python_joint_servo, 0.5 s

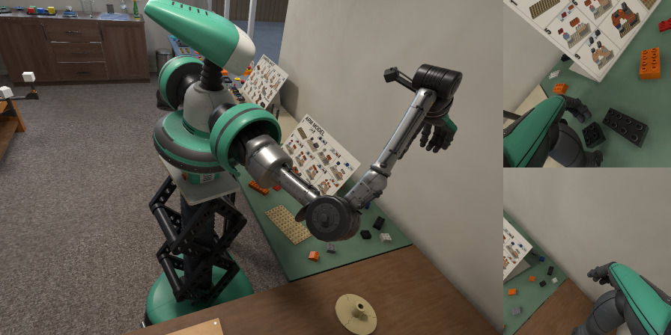R joints 11 82 47 104 87 -110 8, 331 -484 527, 0 0 -100, 100 0 0, 96, tips 15 -12 123, 21 106 124, 4 106 125, -13 107 122, -28 104 102. L joints -2 56 -17 104 62 -45 -18, 420 290 23, -1 0 -100, -83 56 1, 56, tips 15 -11 124, 24 -82 125, 6 -83 125, -10 -40 66, -21 -39 60. Torso joints 342. Base. Camera -372 -743 884, 49 63 -60, 83 -54 11
right.servo_j([0.190, 1.425, 0.826, 1.810, 1.521, -1.915, 0.140])
right.gripper.move(0.096)
right.move_thumb(0.015, -0.012, 0.123)
right.move_index(0.021, 0.106, 0.124)
right.move_middle(0.004, 0.106, 0.125)
right.move_ring(-0.013, 0.107, 0.122)
right.move_little(-0.028, 0.104, 0.102)
left.servo_j([-0.032, 0.971, -0.298, 1.816, 1.086, -0.789, -0.317])
left.gripper.move(0.056)
left.move_thumb(0.015, -0.011, 0.124)
left.move_index(0.024, -0.082, 0.125)
left.move_middle(0.006, -0.083, 0.125)
left.move_ring(-0.010, -0.040, 0.066)
left.move_little(-0.021, -0.039, 0.060)
torso.move(0.342)
base.move(0.000, 0.000, 0.000)

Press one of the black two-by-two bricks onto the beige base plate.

left.servo_j([-0.029, 0.961, -0.305, 1.806, 1.077, -0.783, -0.320])
left.gripper.move(0.046)
left.move_thumb(0.015, -0.016, 0.124)
left.move_index(0.024, -0.077, 0.125)
left.move_middle(0.006, -0.077, 0.125)
left.move_ring(-0.010, -0.040, 0.067)
